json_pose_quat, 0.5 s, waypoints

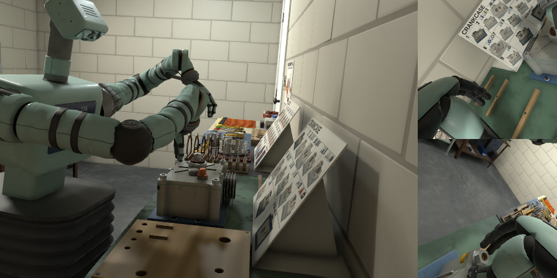R 366 170 978, 1 0 -100, -49 87 -1, 29, tips 13 19 104, 18 60 105, 4 60 105. L 365 361 1093, 1 0 -100, -98 19 -1, 66, tips 13 0 105, 20 -79 106, 5 -78 105. Camera 741 -872 1241, -26 95 -18, 96 28 6
{"right": {"position": [0.366, 0.170, 0.978], "rotation": [0.004, -0.252, 0.968, -0.003], "gripper": 0.029, "thumb": [0.013, 0.019, 0.104], "index": [0.018, 0.060, 0.105], "middle": [0.004, 0.060, 0.105]}, "left": {"position": [0.365, 0.361, 1.093], "rotation": [0.001, -0.635, 0.773, -0.002], "gripper": 0.066, "thumb": [0.013, 0.000, 0.105], "index": [0.020, -0.079, 0.106], "middle": [0.005, -0.078, 0.105]}}

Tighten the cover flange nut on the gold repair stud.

{"right": {"position": [0.366, 0.171, 0.979], "rotation": [0.001, -0.618, 0.786, 0.000], "index": [0.018, 0.061, 0.105], "middle": [0.003, 0.060, 0.105]}, "left": {"position": [0.365, 0.362, 1.093], "middle": [0.006, -0.079, 0.105]}}
